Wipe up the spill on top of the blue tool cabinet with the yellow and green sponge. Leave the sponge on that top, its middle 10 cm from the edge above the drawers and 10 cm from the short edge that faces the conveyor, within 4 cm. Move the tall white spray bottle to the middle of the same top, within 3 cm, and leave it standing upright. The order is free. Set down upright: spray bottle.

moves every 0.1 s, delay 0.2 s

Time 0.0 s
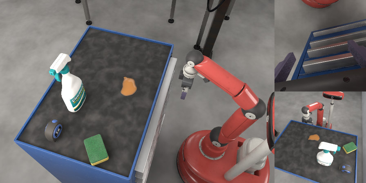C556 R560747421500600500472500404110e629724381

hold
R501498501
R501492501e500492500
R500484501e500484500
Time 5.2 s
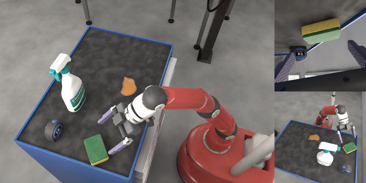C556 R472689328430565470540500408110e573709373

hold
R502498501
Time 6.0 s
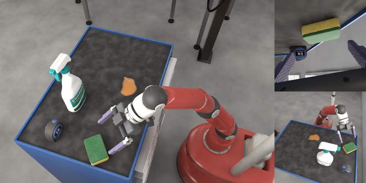C556 R472689328430564470540500408110e573709373

R488521490
R485521491500499500500
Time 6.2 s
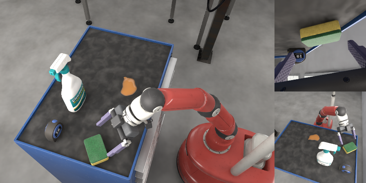C556 R470693327430564469541499409110e574708374

R485518492
R487513494
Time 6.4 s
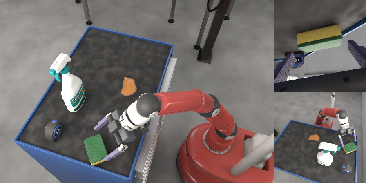C556 R467697324430565469541500409110e573708375

R492508496500500501462
R496504498
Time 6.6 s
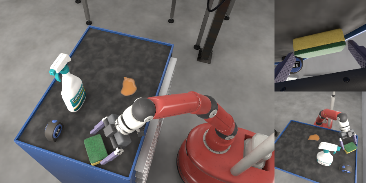C556 R464701323431565468542500409110e571710374

R499501499
R500499500
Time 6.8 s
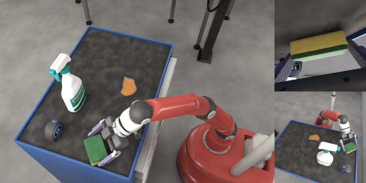C556 R462703322430564468542500409102e570711373

hold
hold
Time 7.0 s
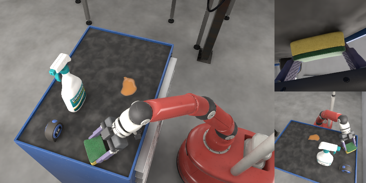C556 R462703321430564468542500409075e570711373

hold
hold
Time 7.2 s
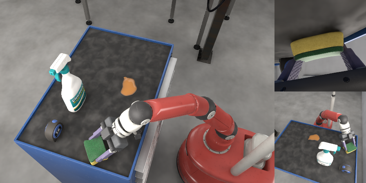C556 R462703321430564468542500409074e569711373

hold
R503495509
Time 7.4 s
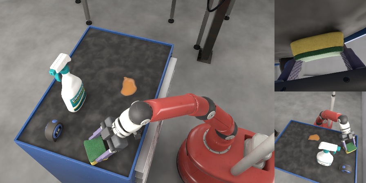C556 R462703321430564468542500409074e569711373

R505490519500502500500
R508483534500503500500
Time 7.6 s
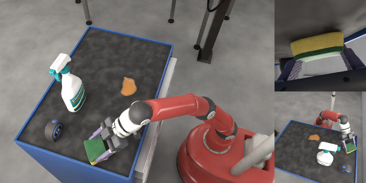C556 R462703321430564468542500409074e569711373

R510481544500505500500
R512485553500506500500
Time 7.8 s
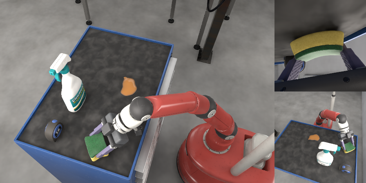C556 R462701326430564469540500408073e570710374

R513492556500508500500
R513497559500509500500
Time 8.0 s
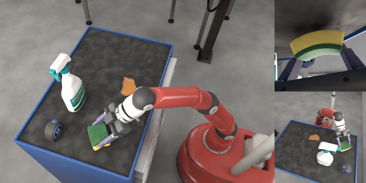C556 R464697336429564472537500407073e573708378

R513500560500509500500
R513500560500509500500
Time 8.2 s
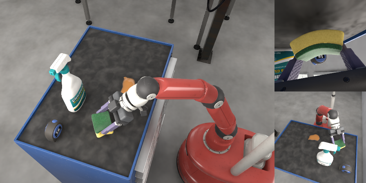C556 R466696348427564476531500405073e579705383

R513500558500509500500
R512501555500509500500
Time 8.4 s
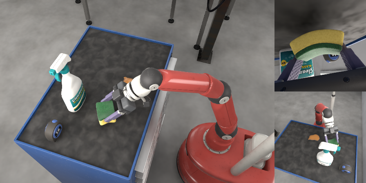C556 R469696361426564481525500403073e585702387

R511503549500508500500
R509509535500505500500
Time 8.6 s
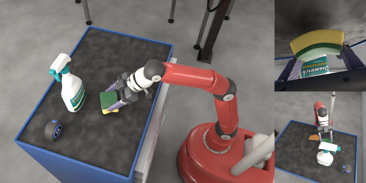C556 R471696372425564485519500402073e591700390

R506515522500503500500
R503517511
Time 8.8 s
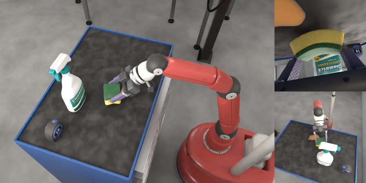C556 R472697382424564489514500401073e595698391

R502516504
R502510501
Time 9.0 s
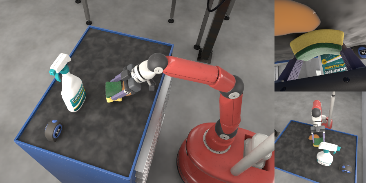C556 R473701385424564490512499401073e598698391

R501505501500501499500
hold
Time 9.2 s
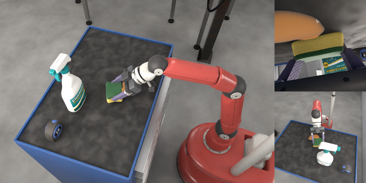C556 R473703386423564491512500401074e600697391

hold
R511502502
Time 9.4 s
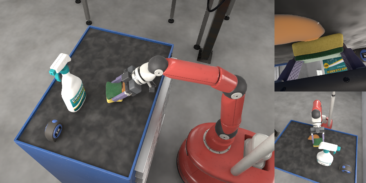C556 R473704386423564491511500401074e600697391

R521502503
R531501503
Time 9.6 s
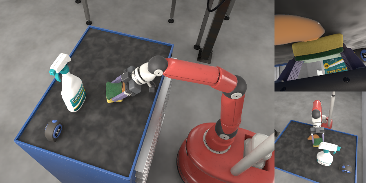C556 R474704386424564491511500401074e600697391

R535501503
R537501504
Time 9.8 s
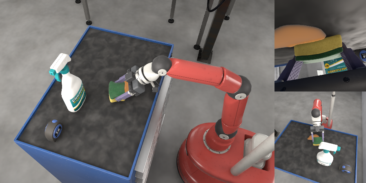C556 R478704386423564491511500401074e604696390

R536501504
R533501504
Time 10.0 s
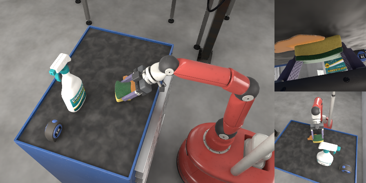C556 R486704387423564491511500401074e611695388

R528501505
R516501513
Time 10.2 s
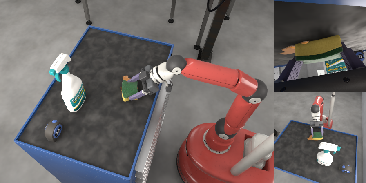C556 R492704388423563491511500401074e618695385

R503502522
R487502522
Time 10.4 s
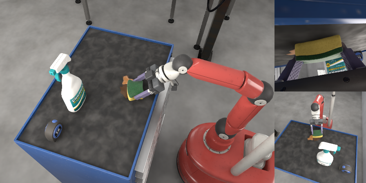C556 R497704389423563491511500401074e623695383

R474502516
R465502507
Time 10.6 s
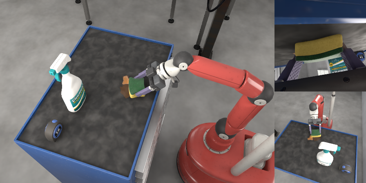C556 R497704394423564491511500401074e623695383

R461502500
R463502497
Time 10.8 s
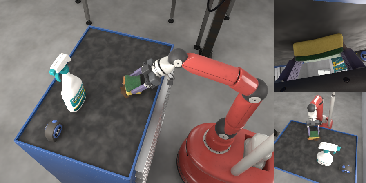C556 R491704396424564491511500401074e618695385

R469502499
R481501508
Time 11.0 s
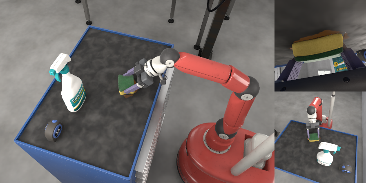C556 R483704396424564491511500401074e611695388

R492501517
R504501522
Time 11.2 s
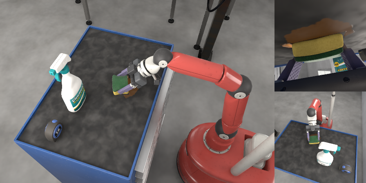C556 R478704396424564491511500401074e605696391

R514502522
R525501516
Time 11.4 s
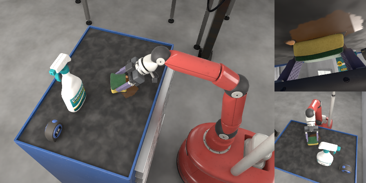C556 R477704399424564491511499401074e602697392

R531501509
R534501505
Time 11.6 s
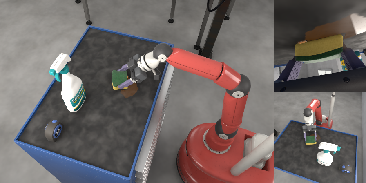C556 R480704403424564491511499401074e604696392

R534501504
R531501503
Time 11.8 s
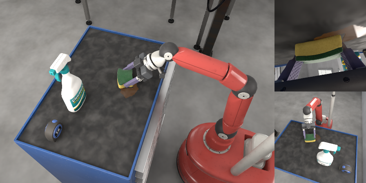C556 R486704405423564491511500401074e610695390

R526501503
R516501502
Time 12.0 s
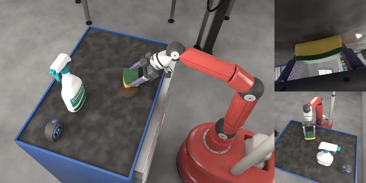C556 R493704405423564491511500401074e616695387

hold
hold
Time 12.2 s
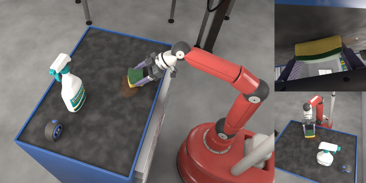C556 R497704406423564491511500401074e620695385

hold
R503494506
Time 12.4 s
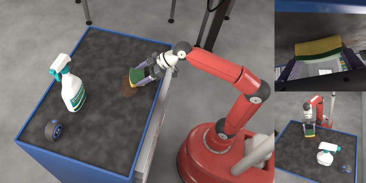C556 R498704406423564491511500401074e621695385

R505486514500501499500
R509481527500504500500
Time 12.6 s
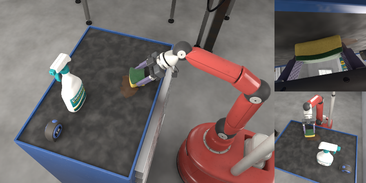C556 R498704406423564491511500401074e621695385

R513482539500506500500
R517488549500509500500
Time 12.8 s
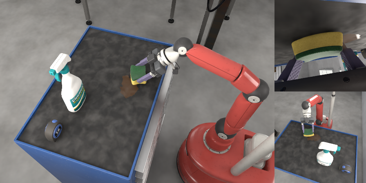C556 R499701410424564492510500400073e620695385

R517495554500510500500
R516500550500509500500
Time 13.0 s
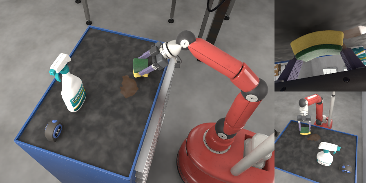C556 R502697419424564496505500400073e619695386

R514503543500508500500
R510507530500506500500
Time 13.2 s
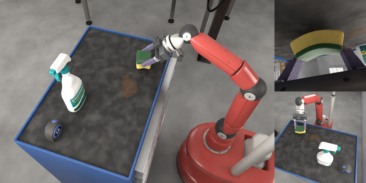C556 R505697430423564502497500400073e618695388

R507512518
R503513508501502500500
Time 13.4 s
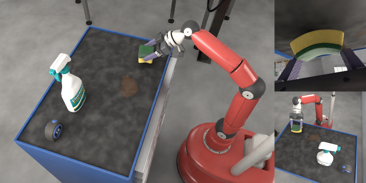C556 R507698438424564506492500400073e618695389

R502510503501501500537
R501506501
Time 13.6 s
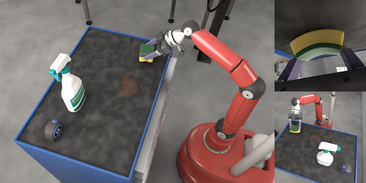C556 R508701441424564507491499400073e618695389

R501504501
R501501501
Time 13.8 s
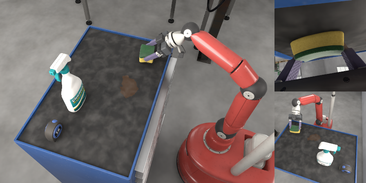C556 R508702441424564508490500400085e619695388

hold
hold
